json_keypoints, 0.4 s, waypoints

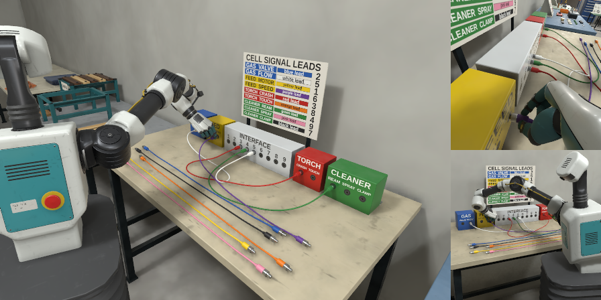R 463 -637 60, 14 -47 -87, -96 -28 0, 0, tips 13 37 123, 16 60 125, 6 45 63, -10 43 55, -22 42 51. Base. Camera -759 -181 587, 84 -36 -42, -39 -92 1
{"arm": {"points": [446.5, -580.0, 164.1, 472.9, -634.0, 59.8, 453.7, -639.7, 59.8], "thumb": [13.0, 37.4, 123.1], "index": [15.6, 59.6, 125.5], "middle": [6.3, 45.1, 62.8], "ring": [-10.0, 43.4, 55.4], "little": [-22.1, 42.3, 50.9]}, "base": [0.0, 0.0, 0.000]}

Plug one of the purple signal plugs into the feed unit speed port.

{"arm": {"points": [453.4, -584.1, 159.6, 477.9, -640.1, 55.9, 458.5, -645.2, 56.0], "thumb": [21.8, 67.4, 108.3], "index": [22.6, 26.4, 108.3], "middle": [6.3, 45.2, 62.8], "ring": [-10.1, 43.5, 55.0], "little": [-21.8, 42.3, 51.0]}, "base": [0.1, -0.1, 0.000]}
